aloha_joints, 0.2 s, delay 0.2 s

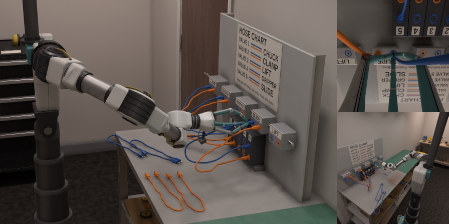R joints 75 54 -115 97 -35 -54 68, 759 -260 218, 99 0 -13, 6 87 49, 3, tips 0 -7 199, 10 6 201, -4 4 199. Torso joints 457. Base. Camera -143 -2156 1025, 28 90 -34, 96 -29 1
[1.304, 0.943, -2.000, 1.693, -0.613, -0.940, 1.191, 0.02, 0.000, -0.007, 0.199, 0.010, 0.006, 0.201, -0.004, 0.004, 0.199, 0.457, 0.000, 0.000, 0.000]

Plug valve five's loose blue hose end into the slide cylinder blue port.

[1.293, 0.947, -1.997, 1.710, -0.617, -0.961, 1.183, 0.00, 0.000, -0.006, 0.199, -0.005, 0.000, 0.196, -0.010, 0.001, 0.199, 0.457, 0.000, 0.000, 0.000]
